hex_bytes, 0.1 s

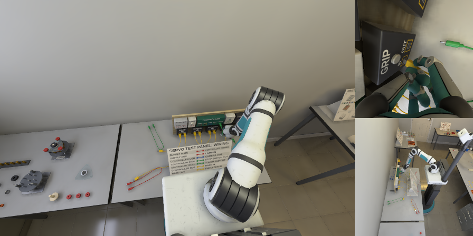R 396 1007 597, -4 90 44, -48 37 -79, 21, tips 0 32 86, 13 -6 145, -4 -10 125, -9 9 144, 18 6 102. Base. Camera 1875, 0 80 60, 100 0 0

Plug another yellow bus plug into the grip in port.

800800800800800800DD2800800800800800800800800800800800800800800800800800800
